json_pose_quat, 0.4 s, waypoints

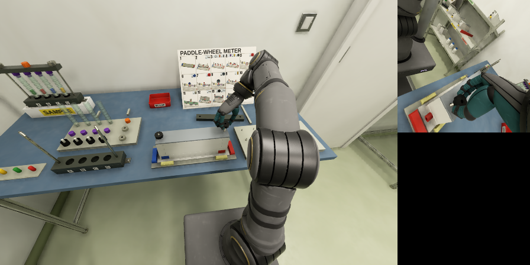R 389 7 159, 0 0 -100, -30 96 0, 22, tips 12 20 104, 20 54 106, 6 57 105. Base. Head -7 47. Camera 19 149 529, 68 -8 -73, -12 -99 0
{"arm": {"position": [0.389, 0.007, 0.159], "rotation": [0.001, -0.150, 0.989, -0.001], "gripper": 0.022, "thumb": [0.012, 0.020, 0.104], "index": [0.020, 0.054, 0.106], "middle": [0.006, 0.057, 0.105]}, "base": [0.000, 0.000, 0.000], "head": [-0.119, 0.822]}

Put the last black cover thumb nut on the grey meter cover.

{"arm": {"position": [0.387, 0.006, 0.150], "gripper": 0.007, "thumb": [0.014, 0.035, 0.100], "index": [0.019, 0.046, 0.104], "middle": [0.006, 0.050, 0.102]}}
